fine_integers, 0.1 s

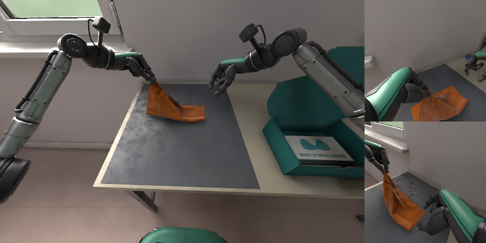R 591 -84 132, -15 42 -89, 94 34 0, 19, tips 15 22 125, 15 69 125, 6 43 74, -10 41 66, -21 39 60. L 607 141 156, -6 -63 -77, -98 18 -8, 0, tips 14 -43 125, 16 -52 126, 7 -45 63, -10 -43 56, -22 -41 51. Base. Head 3 34. Camera 191 5 394, 67 5 -74, 6 -100 -1
59106,-8438,13153,-15773,-22348,-3686,1888,1498,2232,12452,1505,6893,12532,615,4347,7439,-984,4054,6593,-2086,3875,5969,60746,14086,15629,16299,-20085,6616,0,1428,-4282,12531,1650,-5193,12576,652,-4481,6300,-1006,-4256,5612,-2160,-4141,5106,0,0,0,583,5939

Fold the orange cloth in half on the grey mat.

58739,-8798,13596,-15537,-21809,-4176,1350,1547,2443,12401,1556,6353,12480,607,4339,7443,-986,4058,6557,-2116,3920,5921,60414,13078,17724,15707,-20236,6974,0,1860,-7140,11292,2246,-2312,11131,653,-4489,6300,-1025,-4279,5587,-2086,-4063,5171,3,0,0,600,5935
